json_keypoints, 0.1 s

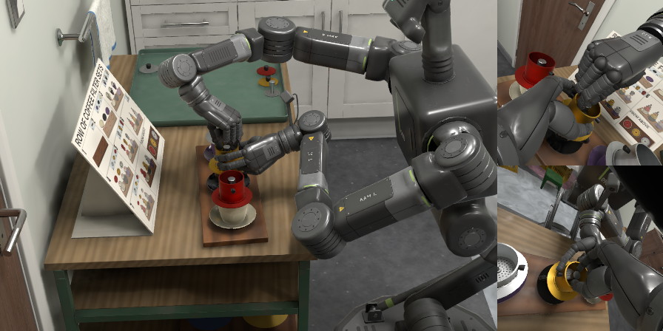R 513 -133 146, 0 0 -100, -94 34 0, 8, tips 15 31 124, 16 64 125, 7 43 74, -10 40 66, -21 39 60. L 511 -132 118, 75 -51 -41, -56 -83 0, 50, tips 15 -13 125, 24 -78 126, 6 -79 125, -10 -43 56, -22 -42 51. Base. Camera 564 1388 1099, -6 -83 -56, -100 8 -2
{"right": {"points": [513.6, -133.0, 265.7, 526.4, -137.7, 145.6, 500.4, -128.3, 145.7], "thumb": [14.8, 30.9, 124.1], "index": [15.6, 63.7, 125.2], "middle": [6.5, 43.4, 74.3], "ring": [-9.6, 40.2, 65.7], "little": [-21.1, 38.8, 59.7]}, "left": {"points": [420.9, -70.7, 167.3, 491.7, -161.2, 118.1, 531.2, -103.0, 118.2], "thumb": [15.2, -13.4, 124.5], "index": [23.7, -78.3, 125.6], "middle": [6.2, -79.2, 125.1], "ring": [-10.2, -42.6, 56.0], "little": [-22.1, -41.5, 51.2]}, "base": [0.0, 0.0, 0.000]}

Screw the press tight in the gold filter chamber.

{"right": {"points": [512.2, -132.9, 264.9, 525.5, -137.8, 144.9, 498.7, -128.1, 144.9], "thumb": [15.4, 29.9, 124.2], "index": [15.6, 63.5, 125.2], "middle": [6.5, 43.5, 74.4], "ring": [-9.8, 40.5, 64.8], "little": [-20.9, 38.8, 59.7]}, "left": {"points": [420.9, -70.7, 166.9, 495.9, -155.3, 117.8, 527.2, -109.1, 117.8], "thumb": [16.8, -43.7, 117.7], "index": [22.2, -63.6, 123.4], "middle": [6.1, -65.1, 121.9], "ring": [-10.7, -42.1, 56.4], "little": [-21.4, -41.7, 51.8]}, "base": [0.0, -0.2, 0.000]}
